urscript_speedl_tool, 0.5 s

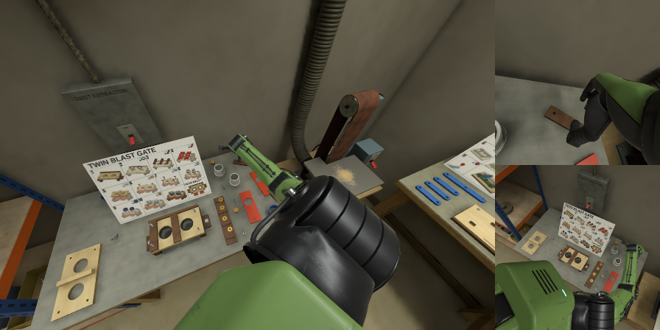R -36 697 617, 0 100 1, 16 -1 99, 28, tips 16 18 107, 16 77 108, 7 44 74, -10 40 66. Base. Head -49 52. Camera 763, 0 78 62, 100 0 0

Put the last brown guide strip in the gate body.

speedl(in_tool([0.000, -0.003, 0.089, 0.00, 0.00, -0.01]), a=5)
rq_move(180)
set_thumb([0.000, 0.000, 0.000])
set_index([0.000, 0.000, 0.000])
set_middle([0.000, 0.000, 0.000])
set_ring([0.000, 0.000, 0.000])
set_base([0.000, 0.000, 0.000])
set_head([0.00, 0.00])
